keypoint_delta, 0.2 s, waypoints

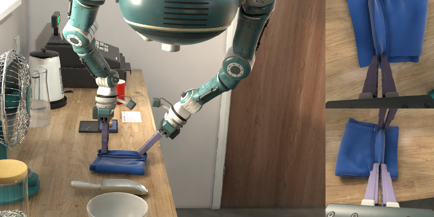R -32 652 1541, -64 77 5, 8 0 100, 4. L -154 656 1552, -1 99 -12, -8 -12 -99, 6. Camera 697, 2 31 95, 100 -5 0

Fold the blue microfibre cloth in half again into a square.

R501488496498499499498501490 L499488494501500502500500491
